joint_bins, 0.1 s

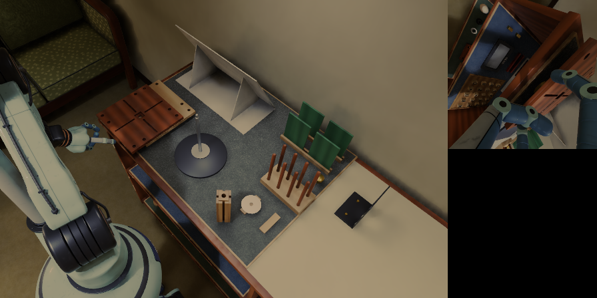R joints -81 47 117 -83 42 151, 209 429 873, 63 2 -78, 77 13 62, 75, tips 0 29 102, 47 27 147, -47 27 146. Torso joints 322. Base. Camera 52 -391 1876, 39 40 -83, 72 -69 0

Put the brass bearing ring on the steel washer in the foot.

130 127 127 135 122 128 136 128 128 128 128 128 128 128 128 128 128 128 128 128
